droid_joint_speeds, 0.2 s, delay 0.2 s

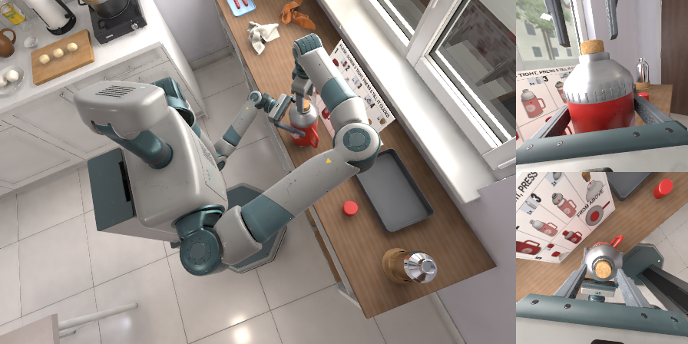R joints 96 -7 -94 84 -84 87 -39, 521 184 297, 0 0 -100, -77 -64 0, 71. L joints -3 -8 28 113 -98 81 -74, 533 163 167, 64 -77 0, -77 -64 0, 118. Torso joints 798. Base. Camera 268 -337 1174, -2 35 -94, 92 -35 -15

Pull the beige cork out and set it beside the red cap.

[-0.03, 0.00, -0.03, 0.01, -0.03, -0.02, 0.01, 0.56, 0.00, 0.00, 0.00, 0.00, 0.00, 0.00, 0.00, 0.16, 0.000, 0.000, 0.000, 0.00]
